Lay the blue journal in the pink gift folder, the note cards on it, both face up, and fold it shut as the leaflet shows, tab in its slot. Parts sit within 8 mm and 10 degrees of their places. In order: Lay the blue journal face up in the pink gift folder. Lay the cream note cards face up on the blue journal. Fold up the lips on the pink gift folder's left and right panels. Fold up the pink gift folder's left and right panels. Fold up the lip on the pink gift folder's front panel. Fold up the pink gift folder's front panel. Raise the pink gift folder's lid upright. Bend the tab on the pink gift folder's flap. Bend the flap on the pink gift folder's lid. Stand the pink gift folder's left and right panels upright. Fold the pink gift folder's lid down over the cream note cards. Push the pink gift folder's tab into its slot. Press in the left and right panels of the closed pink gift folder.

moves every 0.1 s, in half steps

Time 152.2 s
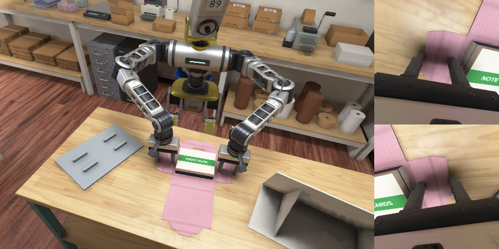C543 R490687394504600499401504515052e443616449 L552687385495600501401495515051e602622438

R516476499 L486476502
R516472499499498497500 L486472502499502502500
R509484500498498495500 L490482502500502504500
R499502502e488496505 L500500500501502507500
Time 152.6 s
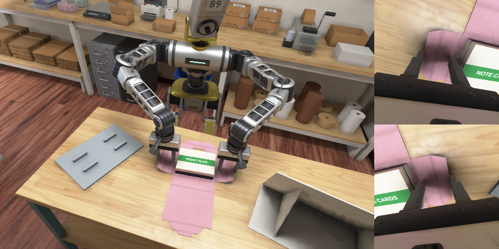C543 R490683394504600499401504515051e444614449 L552683385496600500401496515050e602620438

R489514503499500493500e480500508 L510514498503500508500
R485518503499500493500 L517518498501500507500e519504507
R493516501499500493500 L510516498499500506500
R510510498498500495500 L495512502500500504500
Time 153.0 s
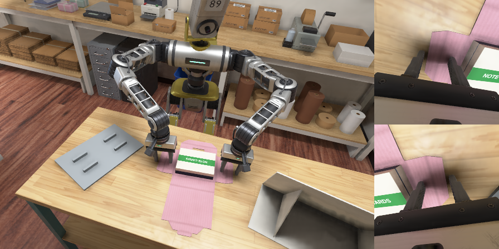C543 R488687394509600499402509515050e440615450 L554686384491600501402491515049e605622439

R519506499 L485508503
R518502500 L485502503
R513502500 L487502502
hold
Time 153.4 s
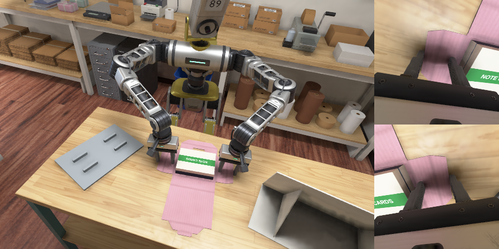C543 R490687394508600498402508515052e442615450 L552687385492600501401492515051e603622438

hold
R509492500498498490500 L490492502502502510500
R509484500498498483491 L492484503502502517491
R509476500496500473500 L492476503504500527500
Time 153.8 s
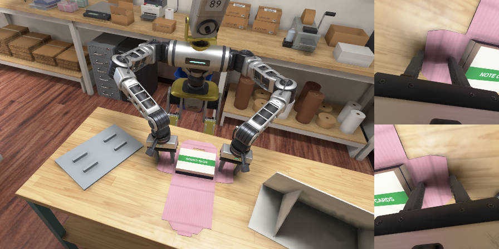C543 R490686394512599498402513515052e439615451 L553686385488599502402487515046e605622439

R512474499496500464485 L492474503507500535491
R515474501494498459500 L487474502507502539500
R519474499493498458487 L483474502506502541487
R519472499493500465500 L480474503507500535500
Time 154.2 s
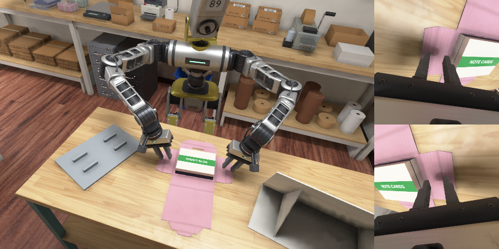C543 R491680394537593495408538513026e429619455 L551680385463593506408463515026e612625442

R508474497495500475500 L488474501505498525500
R511484497498500487500 L487484502
R511500497 L488498501
R507504499502500501500
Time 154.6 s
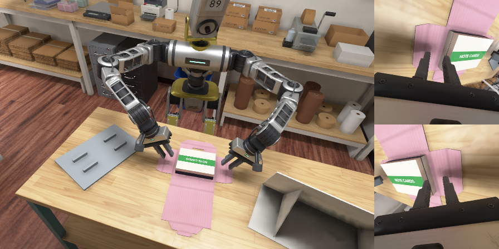C543 R493677394547588493413548513026e427620456 L549677385453588507413453513026e613627443

R502502501 L497502501
hold
R500500500500500500474 L500500500498500499474
L500500500
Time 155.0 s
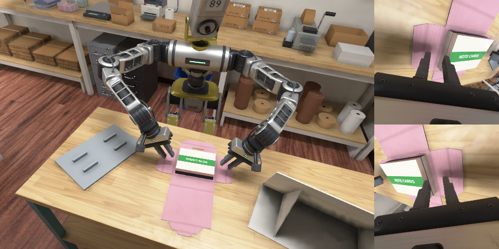C543 R494677394547588493413547513017e427620456 L549677385453588507413453513011e613627443

hold
hold
hold
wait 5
R492508503502500514519 L508508497498500486518
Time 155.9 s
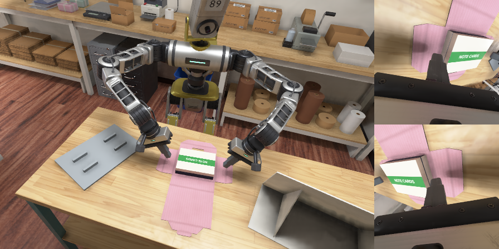C543 R494677394547588493413547513000e427620456 L549677385454588506413453513000e613627443

R485516503505500530540 L515516497496500473540
R480520503505500539529 L520520497494502463500
R476524503506500541510 L521524495493502461511
R480526503505500539500 L516526495494500463500
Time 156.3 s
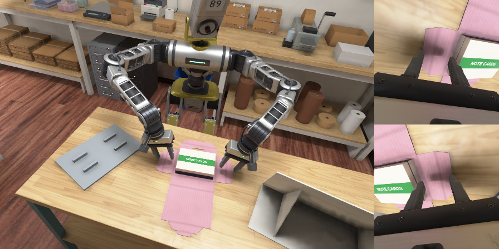C543 R489682394523597496404523514050e434616453 L553681385476597503404476515050e608623441

R490526502506500532500 L511528497496500469500
R497524501503500520500 L504524500498500478500
R503520499502500510500 L499520502498500487500
R507514499 L495516502
